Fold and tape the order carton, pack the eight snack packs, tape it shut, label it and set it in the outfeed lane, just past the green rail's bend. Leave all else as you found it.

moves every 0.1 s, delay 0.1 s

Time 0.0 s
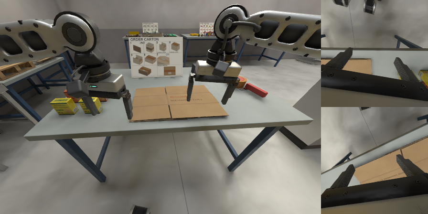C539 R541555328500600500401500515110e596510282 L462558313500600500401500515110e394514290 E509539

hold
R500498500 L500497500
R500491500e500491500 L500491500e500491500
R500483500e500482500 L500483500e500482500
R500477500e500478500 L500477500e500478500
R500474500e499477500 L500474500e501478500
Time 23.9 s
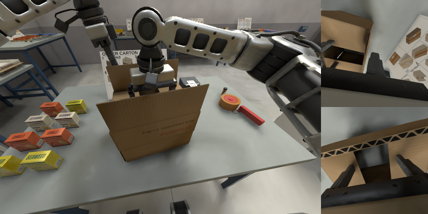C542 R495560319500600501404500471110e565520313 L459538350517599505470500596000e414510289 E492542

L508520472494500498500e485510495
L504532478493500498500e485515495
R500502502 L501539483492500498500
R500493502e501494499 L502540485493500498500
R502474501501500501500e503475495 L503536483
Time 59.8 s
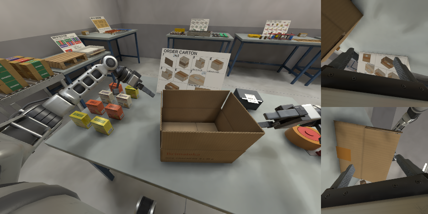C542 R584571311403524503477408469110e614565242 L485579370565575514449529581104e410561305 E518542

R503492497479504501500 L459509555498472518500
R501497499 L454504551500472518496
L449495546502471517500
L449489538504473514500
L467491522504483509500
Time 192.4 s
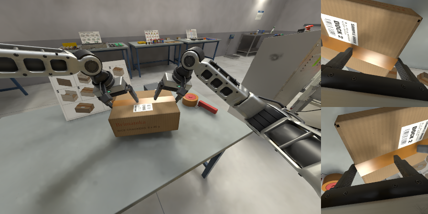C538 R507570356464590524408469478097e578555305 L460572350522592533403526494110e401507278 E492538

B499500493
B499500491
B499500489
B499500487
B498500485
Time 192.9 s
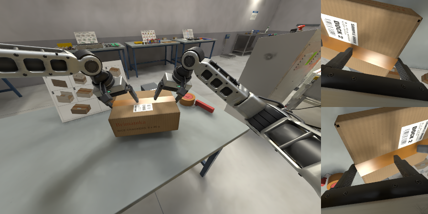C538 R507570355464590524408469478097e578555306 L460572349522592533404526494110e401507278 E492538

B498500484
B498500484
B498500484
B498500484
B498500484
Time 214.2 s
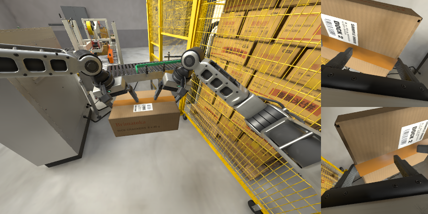C538 R507571355464590524408469478097e579555305 L460572349522592532404526494110e401507278 E492538

B510500500
B521500500
B533500500
B543500500
B551500501
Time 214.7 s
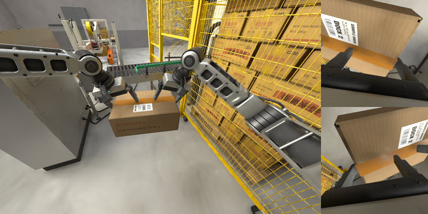C538 R507570356464590524408469478097e578555306 L460572350522592533403526494110e401507278 E492538

B558500501
B562500500
B565500500
B566500500
B565500501
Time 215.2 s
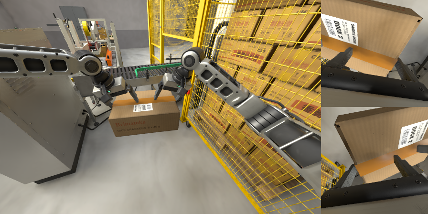C538 R507570356464590524408469478097e578555306 L460572350522592533403526494110e401507278 E492538

B562500501
B556500500
B549500500
B541500500
B532500500
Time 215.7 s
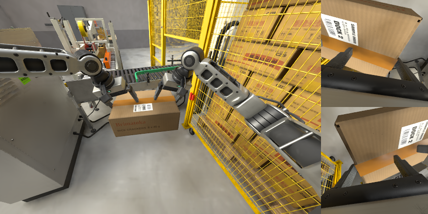C538 R507570355464590524408469478097e579555305 L460572349522592533404526494110e401507278 E492538

B522500500
B510500501
B506500500
B511500500
B523500500
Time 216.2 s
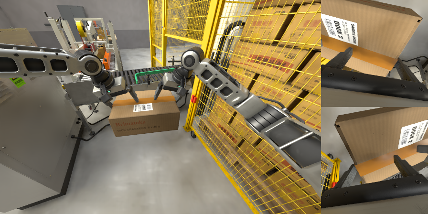C538 R507570356464590524408469478097e579555306 L460572350522592533404526494110e401507279 E492538

B535500500
B545500500
B553500500
B559500500
B563500500
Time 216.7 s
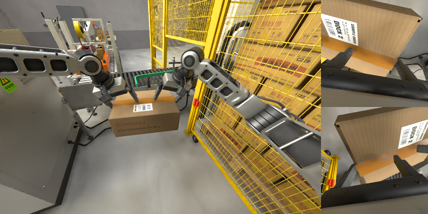C538 R507570356464590524408469478097e578555306 L460572350522592533403526494110e401507278 E492538

B566500500
B566500500
B563500500
B559500500
B554500500
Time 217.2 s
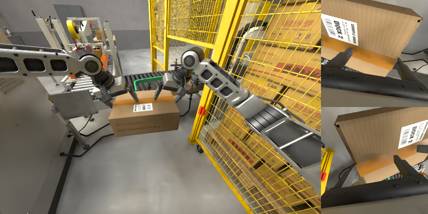C538 R507570355464590524408469478097e579555305 L460572349522592533404526494110e401507278 E492538

B547500500
B538500500
B528500500
B517500500
hold
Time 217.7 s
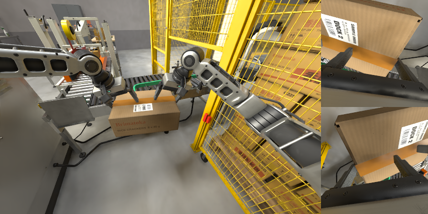C538 R507570355464590524408469478097e578555306 L460572349522592533404526494110e401507279 E492538

hold
B500500500
hold
hold
hold
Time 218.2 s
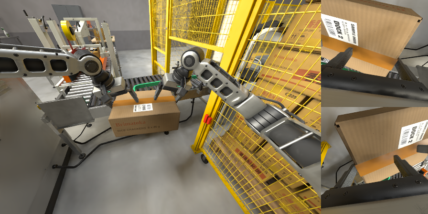C538 R507570355464590524408469478097e579555305 L460572349522592533403526494110e401507278 E492538

hold
hold
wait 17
B501500500
B507500500
B519500500
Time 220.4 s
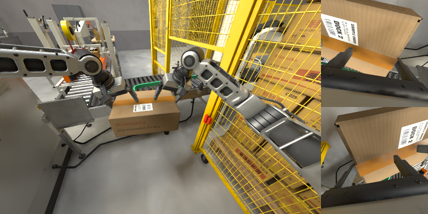C538 R507570356464590524408469478097e579555305 L460572350522592533404526494110e401507278 E492538

B532500500
B544500500
B553500500
B559500500
B562500501
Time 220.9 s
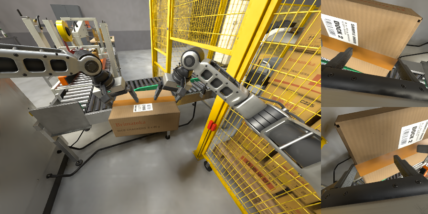C538 R507570356464590524408469478097e579555302 L460572350522592533403526494110e402507275 E492538

B561500501
B558500500
B551500500
B542500500
B530500500
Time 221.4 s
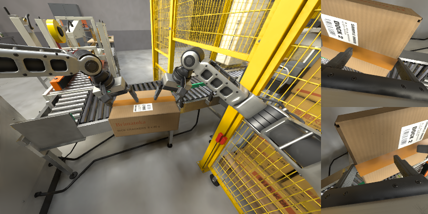C538 R507571355464590524408469478097e579555303 L460572349522592533404526494110e401507276 E492538

B517500500
B507500500
B510500500
B521500500
B536500500
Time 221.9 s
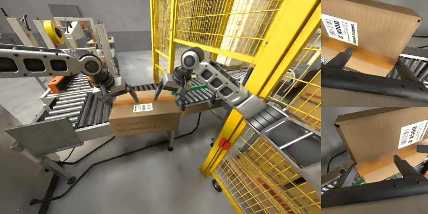C538 R507570356464590524408469478097e579555305 L460571350522592533403526494110e401507278 E492538

B547500500
B556500499
B561500499
B563500499
B561500500
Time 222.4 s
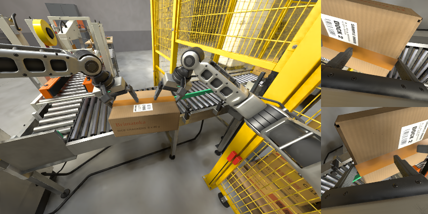C538 R507570355464590524408469478097e579555302 L460572349522592533404526494110e402507275 E492538

B557500500
B550500500
B541500499
B530500499
B518500500
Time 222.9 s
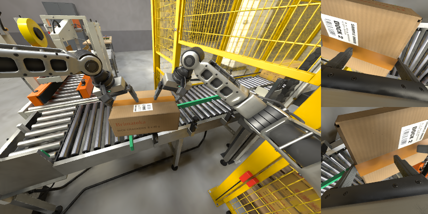C538 R507570355464590524408469478097e579555303 L460572349522592533404526494110e401507276 E492538

B508500500
B509500500
B521500500
B536500501
B548500501
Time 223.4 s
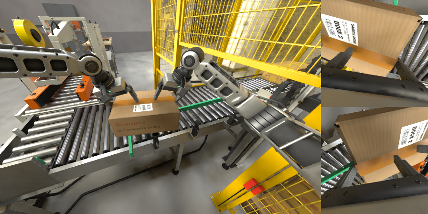C538 R507570356464590524408469478097e579555304 L460571350522592533403526494110e401507277 E492538

B556500501
B561500501
B563500501
B561500500
B557500500
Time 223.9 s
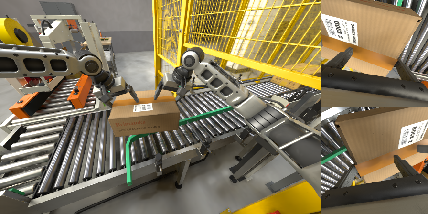C538 R507570355464590524408469478097e579555302 L460572349522592533404526494110e402507275 E492538

B549500501
B539500501
B528500500
B515500500
hold
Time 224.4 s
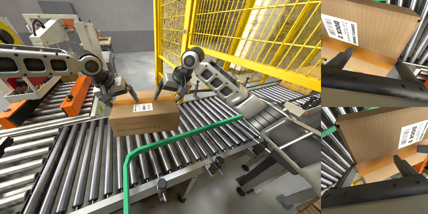C538 R507570355464590524408469478097e579555304 L460572349522592533404526494110e401507277 E492538

hold
hold
hold
hold
hold
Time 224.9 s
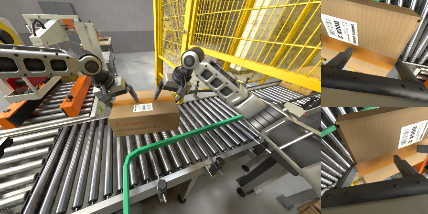C538 R507570356464590524408469478097e579555305 L460572350522592533404526494110e401507278 E492538

hold
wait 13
R495498500 L511497502
R506500513500495503500 L524499511501498497500
R519502527500492504500 L539501521501495497500
R526502533500491504500 L548502526501494498500
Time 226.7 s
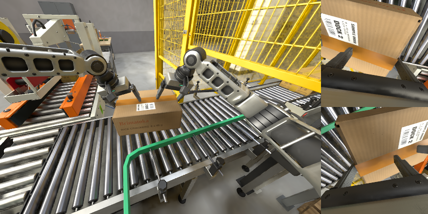C538 R509571358464590523408469476097e579555306 L463572352522592533404526492110e404507281 E492538

R526502533500491503500 L549501526502493497500
R524503532500490503500 L548505525502493497500e546506521
R522508531500491504500 L545511525502494497500e546511519
R516519526500492504500 L538523519502496496500e536518515
R509532518500494503500 L528533512502498496500
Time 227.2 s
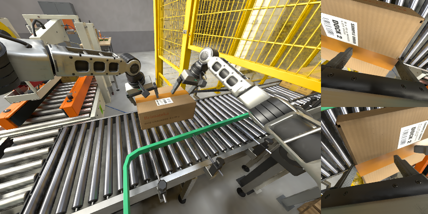C538 R529576379460590517413468463097e580550307 L484579366515592536406524477110e427511293 E492538

R500541509500496503500 L517540507
R495546502 L511543503
R492548498500498502497 L508544501
R492546497 L508542500e508523503
R492539497500499503497 L508533500
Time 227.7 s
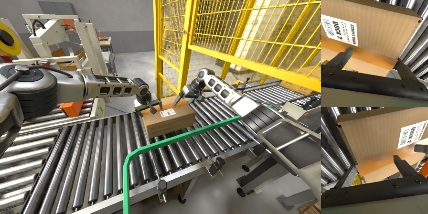C538 R532600383459590516414468459096e577556305 L488603368516592536406525476110e435525297 E492538

R492530498 L508523500
R491520498500499503497 L508516501
R491513498 L507511501
R491506497500498502497 L508504500
L508500500
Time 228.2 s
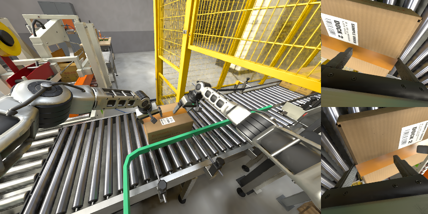C538 R533614383459590517414468460095e574562304 L488614368515592537406525476110e437533298 E492538

R491498498499498503497
hold
R491498498499499503497
R491498498
R491498498500498503497
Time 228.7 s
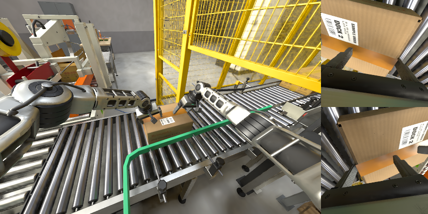C538 R533614383459590516414468460094e574562304 L488614368515592537406525476110e438533298 E492538

hold
R491497498499498503497
hold
R490498498500498503497
R491498498
hold
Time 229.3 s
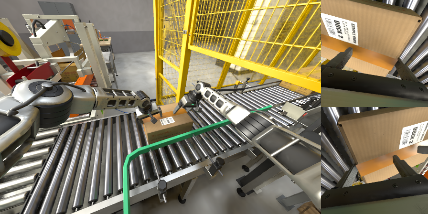C538 R533614383459590516414468460093e574562304 L488614368515592537406525476110e438533298 E492538

R491497498500499503497
hold
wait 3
L508499501
hold
R490497498499498503490
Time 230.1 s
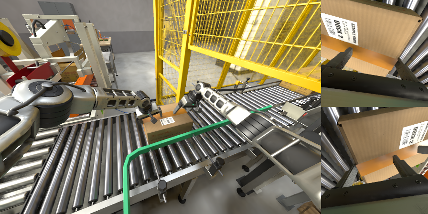C538 R533614383459590517414468460092e574563304 L488614368515592537406525476110e438533298 E492538

hold
hold
R489498498500498503525
hold
hold
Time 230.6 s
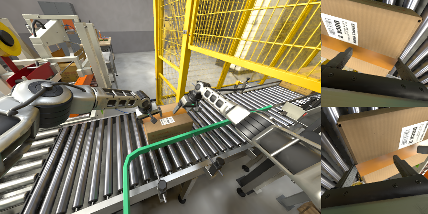C538 R532613382459590516414468460108e574562304 L488614368515592537406525476110e438533298 E492538

L505499501
hold
R500498500 L501499499
R507497503 L494498496
R511484504 L490486496
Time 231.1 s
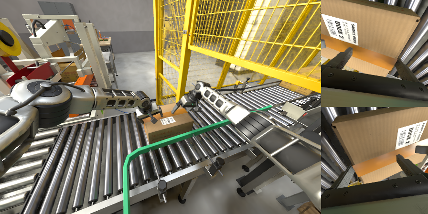C538 R532613383458589516415467459110e573562304 L488614368517591537407527477110e437533298 E492538

R509464502 L491467498e485476497
R504450502 L495453499e488467495
R502447501 L497450499
R501448498 L497451497
R501449493e512480501 L496451495
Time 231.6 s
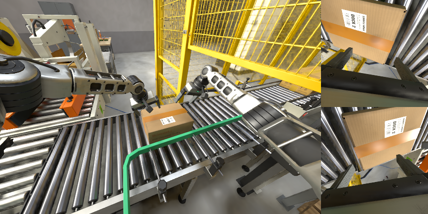C538 R535591384457589516415466459110e577555306 L485593367518591538407528477110e430520296 E492538

R499455482500502500500 L493455487500502500500
R496464468500504500500 L489461477500503500500
R493475458499504500500 L484470468500504500500e470473480
R493482453499504501500 L481478461500505500500e467476476
R492486451500505501500 L479484458499505500500e465482474
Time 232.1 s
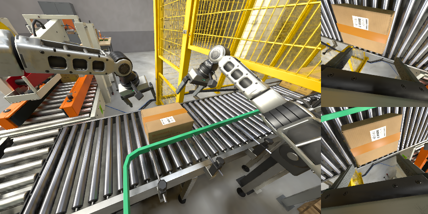C538 R533570369458589518413467463110e588551303 L479572355520591537406528482110e419506288 E492538

R492486450499505500500 L479486457499505500500e465486472
R492486450499505500500 L479486456499506500500
R492486450499505501500 L479486456499506500500
R492487450499505501500 L479486457500505500500
R492486450499505500500 L479486457500505500500e471497465
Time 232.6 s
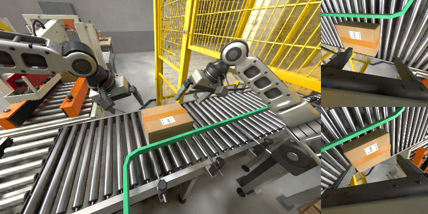C538 R529562342460589523410466472110e599554295 L467564331524591535404528492110e399498272 E492538

R494490463499503500500 L485490468499504500500
R497496484 L494496486
L499501498
hold
hold
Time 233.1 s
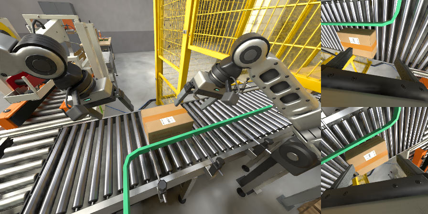C538 R527559329461589524409466476110e602553292 L462560321525591533404528496110e390498261 E492538

hold
R500500500
hold
R499499500
hold
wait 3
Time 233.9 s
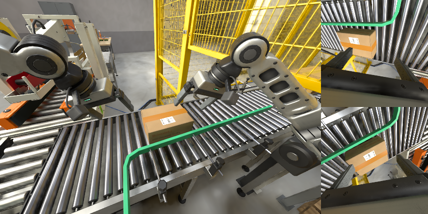C538 R527559329461589523409466476110e602553293 L462560321525591533404528496110e390498261 E492538

hold
hold
hold
hold
hold
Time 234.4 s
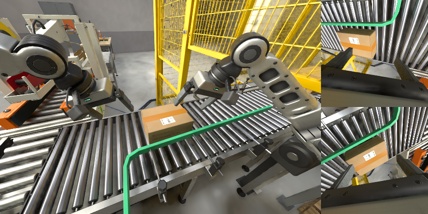C538 R527559329461589523409466476110e602553293 L462560321525591533404528496110e390498261 E492538

done
